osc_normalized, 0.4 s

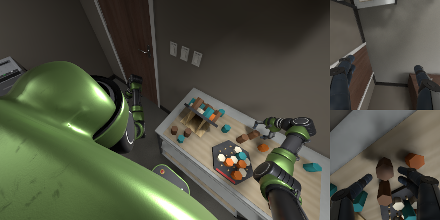R 726 -283 113, -1 0 -100, -48 -88 0, 56, tips 0 -37 146, 12 36 146, -12 36 147. L 389 621 88, 15 19 -97, -98 18 -11, 126, tips 0 75 145, 12 -74 147, -12 -74 147. Base. Camera 90 44 849, 42 34 -84, 62 -78 0

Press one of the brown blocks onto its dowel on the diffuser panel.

[-0.004, 0.000, -0.100, 0.000, 0.000, 0.000, 0.12, 0.000, 0.000, 0.000, 0.000, 0.000, 0.000, 0.000, 0.000, 0.000, 0.000, 0.000, 0.000, 0.000, 0.000, 0.000, -1.00, 0.000, 0.000, 0.000, 0.000, 0.000, 0.000, 0.000, 0.000, 0.000, 0.000, 0.000, 0.000]
